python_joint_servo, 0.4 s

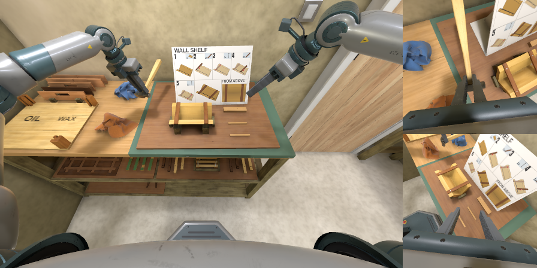R joints 104 56 -93 117 -85 65 11, 608 -204 262, 32 38 -87, 77 -63 1, 60. L joints 89 44 -87 81 -87 76 22, 741 282 155, 18 -23 -96, -27 -95 18, 15. Torso joints 680. Base. Head 0 52. Camera 131 0 598, 61 0 -79, 0 -100 0
right.servo_j([1.810, 0.984, -1.615, 2.035, -1.487, 1.138, 0.189])
right.gripper.move(0.060)
left.servo_j([1.556, 0.775, -1.517, 1.416, -1.514, 1.320, 0.379])
left.gripper.move(0.015)
torso.move(0.680)
base.move(0.000, 0.000, 0.000)
head.move(-0.001, 0.908)

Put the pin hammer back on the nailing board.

right.servo_j([1.810, 0.985, -1.614, 2.036, -1.486, 1.138, 0.188])
left.servo_j([1.554, 0.508, -1.626, 1.081, -1.558, 1.492, 0.581])
left.gripper.move(0.000)
